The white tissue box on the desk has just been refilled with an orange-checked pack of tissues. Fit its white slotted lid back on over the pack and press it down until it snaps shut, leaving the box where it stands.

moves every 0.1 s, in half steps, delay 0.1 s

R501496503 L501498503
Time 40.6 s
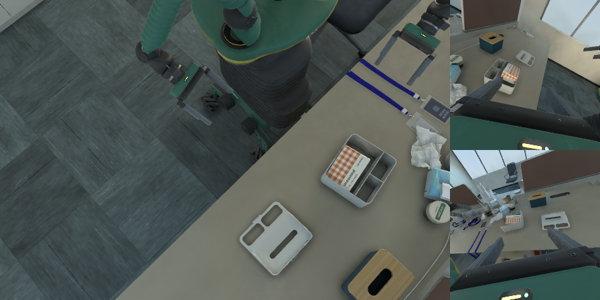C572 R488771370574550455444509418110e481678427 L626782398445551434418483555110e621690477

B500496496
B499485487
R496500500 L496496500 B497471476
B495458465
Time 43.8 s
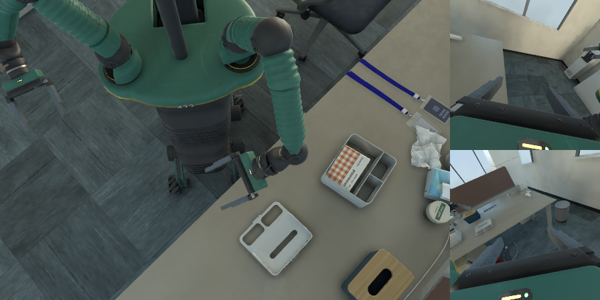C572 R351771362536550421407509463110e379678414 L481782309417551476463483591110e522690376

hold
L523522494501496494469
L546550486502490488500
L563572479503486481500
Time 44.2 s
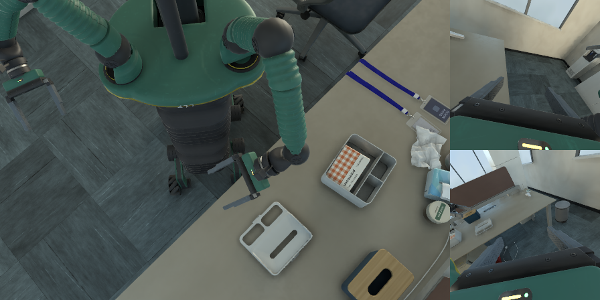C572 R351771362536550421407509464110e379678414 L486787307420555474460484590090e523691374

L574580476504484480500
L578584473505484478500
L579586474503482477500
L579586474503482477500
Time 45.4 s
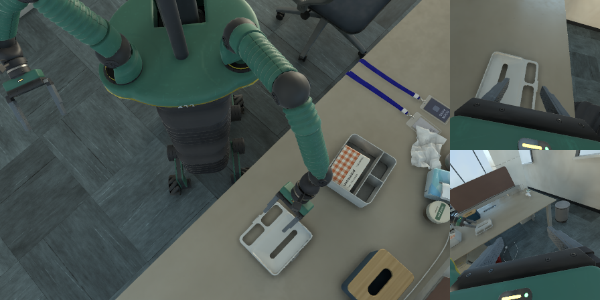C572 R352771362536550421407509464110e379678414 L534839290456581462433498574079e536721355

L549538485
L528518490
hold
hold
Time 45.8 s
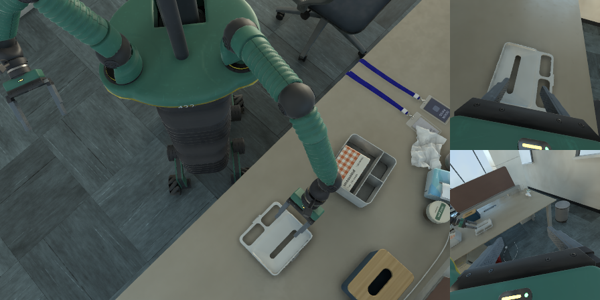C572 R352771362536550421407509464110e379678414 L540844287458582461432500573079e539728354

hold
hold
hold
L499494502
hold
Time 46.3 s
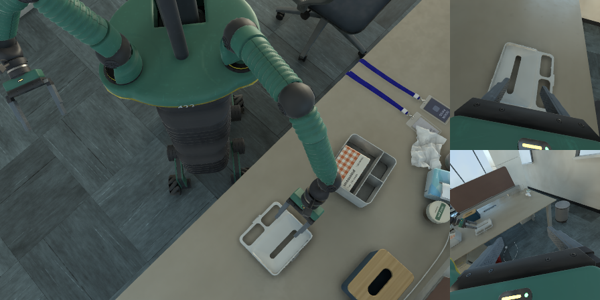C572 R352771362536550421407509464110e379678414 L540844287458582461432500573079e538728354

hold
hold
L483506493
L467516485
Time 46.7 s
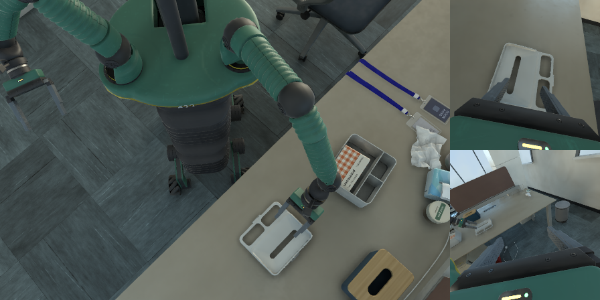C572 R352771362536550421407509464110e379678414 L539845287458582461432500573079e538728354

L467528485
L480532491e488530484
L492534498e495532488
L497530501
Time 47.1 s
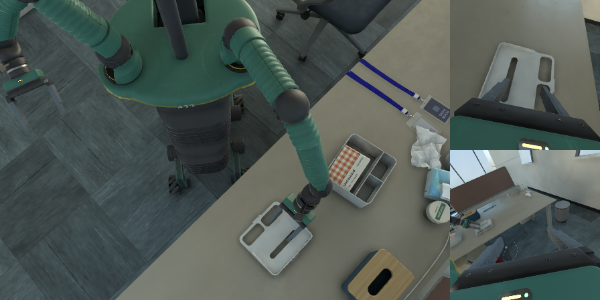C572 R352771362536550421407509464110e379678414 L534851285458582461432500573079e536733351

L501528503
L502524501
L501514503
hold
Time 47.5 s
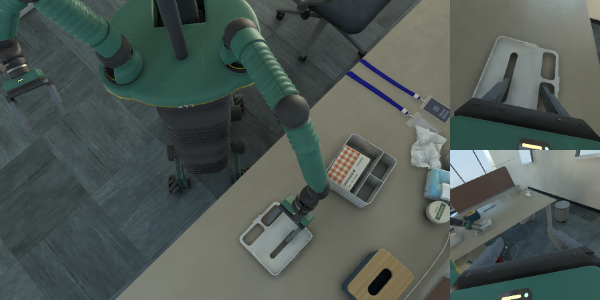C572 R352771362536550421407509464110e379678414 L534857285458582461432500573079e537738350

hold
L502496501500498500460
L502496501500498500460
L500498500500500500460
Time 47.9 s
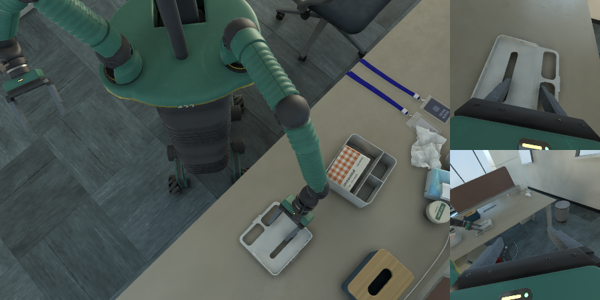C572 R352771362536550421407509464110e379678414 L534857285459582460431500572069e537738350

L499498502500500500490
L499498502500500500490
L501498503500500500490
hold
hold
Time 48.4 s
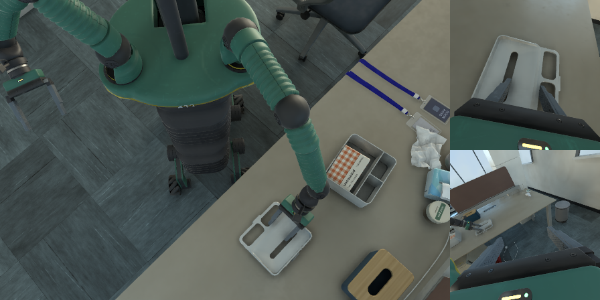C572 R352771362536550421407509464110e379678414 L534857285458582460431500572069e537738350

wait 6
L504474502500496500500
L505448503500486500500
L512430502500466500500
L520426504500448500500
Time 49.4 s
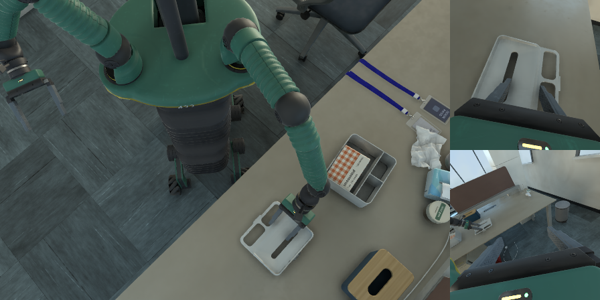C572 R352771362536550421407509464110e379678414 L535851285462582457426500567069e536728353

L524426506499438502500
L525430509499436502500e484420534
L527438512500434500500e470430527
L533444515500434500500e449438518
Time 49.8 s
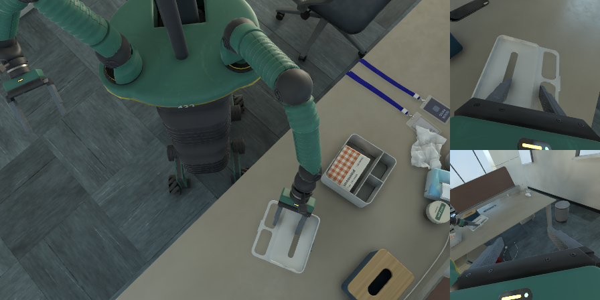C572 R352771362536550421407509464110e379678414 L540836286484581444404500528069e533711360

L540452519502434501500e433452507
L545458522500434500500e421466499
L550468525501434498500e415478493
L556474527501434498500e407492487
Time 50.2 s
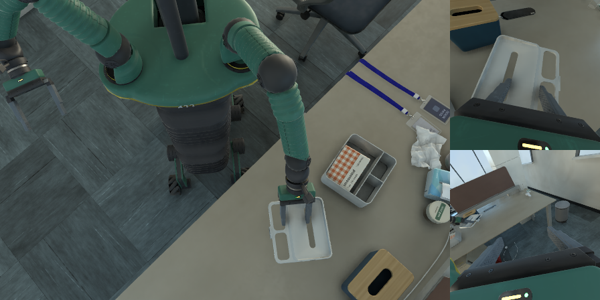C572 R352771362536550421407509464110e379678414 L548827290510582444402499481069e519703361

L561482530499434497500e406506481
L565488535499432497500e414518479
L569492537499432497500e428526478
L570494539499432497500e448530479
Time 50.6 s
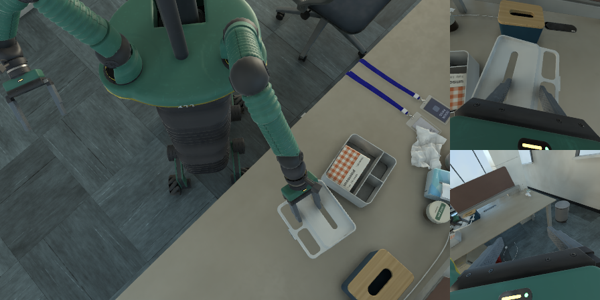C572 R351771362536550421407509464110e379678414 L561825297535583456422499437069e504705358

L570496539499434497500
L569496541501434498500e495526484
L569496541501434498500e519520485
L568496543499434497500e541516488
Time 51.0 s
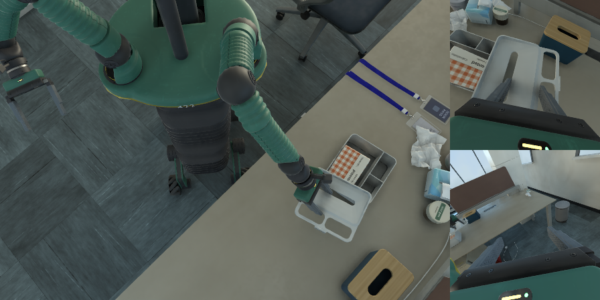C572 R351771362536550421407509464110e379678414 L574825306551583478460500408069e502709355

L567498545499434497500e558518490
L565498544501434498500e571520495
L562496545500434500500e581524498
L561498546500434500500e586528500
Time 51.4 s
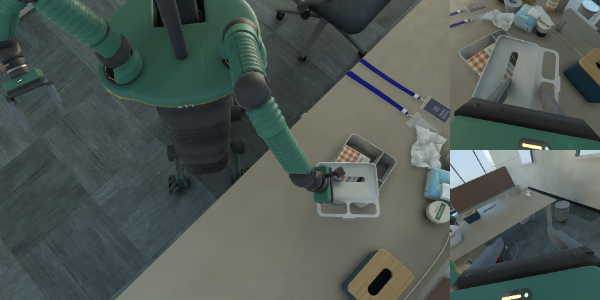C572 R351771362536550421407509464110e379679414 L587825314557582505508500400069e516713353

L560500545500434500500e588536504
L558502544500436500500e592548506
L554506543500436500500e592560510
L550508542500440500500e586566512
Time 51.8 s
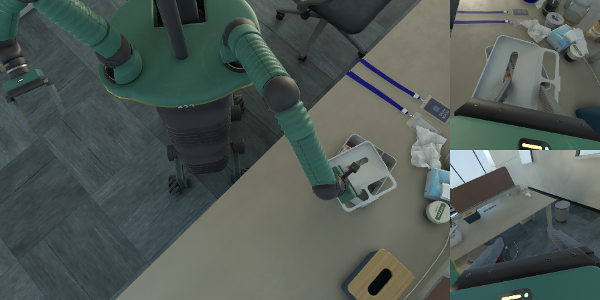C572 R352771362536550421407509463110e379679414 L599825323548582530553500415069e535722355

L540510535500450500500e569566512
L532508526500462500500e548556512
L517504516501480498500e524534506
hold
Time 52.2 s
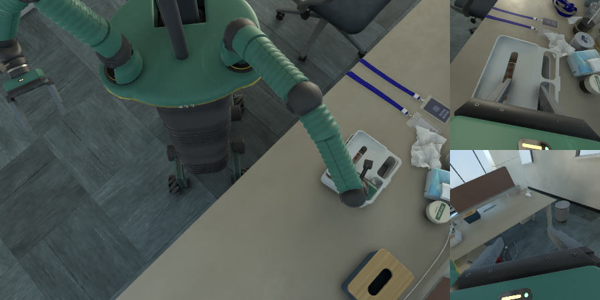C572 R352771362536550421407509463110e379678414 L607828329535582545578501437069e546733357

hold
hold
hold
hold
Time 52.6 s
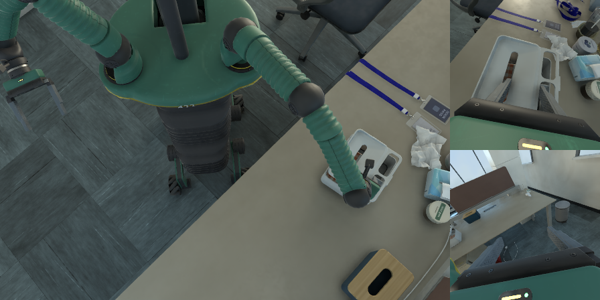C572 R352771362536550421407509464110e379678414 L607828330536582545578500438069e546733357

L499496502
hold
L497496501
hold
L499496502
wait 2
L499498502
L498502504500498500500
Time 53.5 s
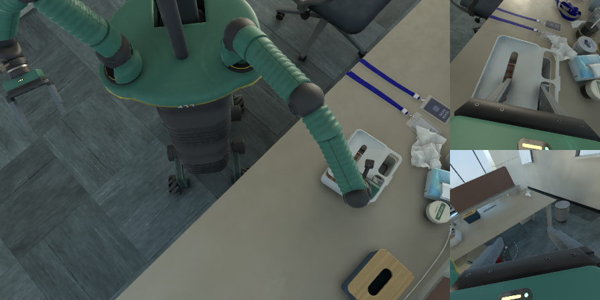C572 R352771362536550421407509464110e379678414 L607828330536582545578500438069e546733356

L498508504e508508506
L497510505498498499500e512506507
L500508504
L500506504
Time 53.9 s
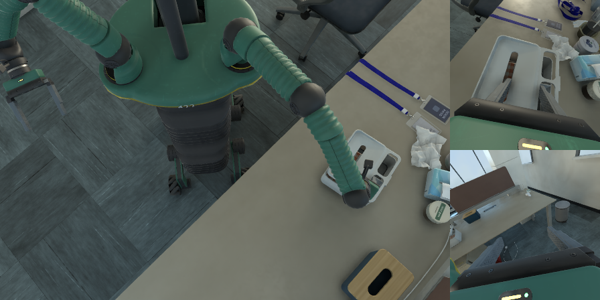C572 R352771362536550421407509464110e379679414 L607830330536582545579500439069e548735357

L498508504499500502500
L498510504
L499510502
L500508500
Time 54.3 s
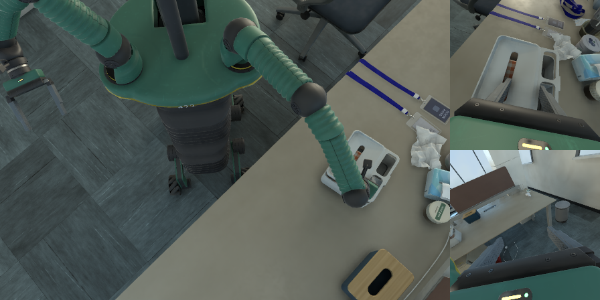C572 R352771362536550421407509464110e379678414 L607832330535582545579500439069e548736357

L500506500
L497508501
L497508501
L499508502
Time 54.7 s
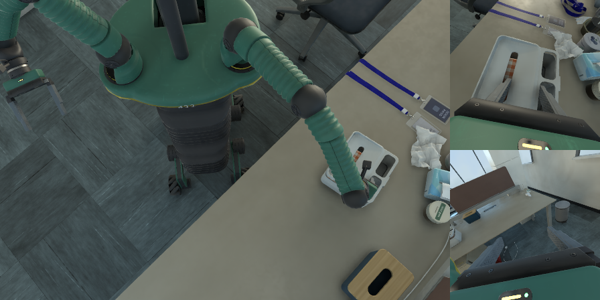C572 R352771362536550421407509464110e379679414 L607835330535582545579500439069e548738357

L499508502
L499508502
L499508502
L499510502
